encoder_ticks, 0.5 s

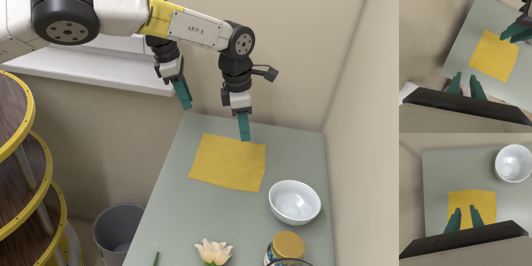R joints 41 53 34 69 -48 55 36, 720 -468 895, 17 -14 -98, -56 -83 2, 26. L joints -33 55 8 76 -21 36 18, 653 -288 906, 27 -22 -94, -56 -83 4, 26. Camera 206 -997 1499, 44 63 -65, 84 -54 4
2517,2651,2430,2832,1499,2677,2458,26,1668,2673,2135,2913,1804,2455,2251,26

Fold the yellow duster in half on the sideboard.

2405,2772,2349,2657,1475,2659,2605,26,1679,2785,2166,2834,1754,2346,2138,26
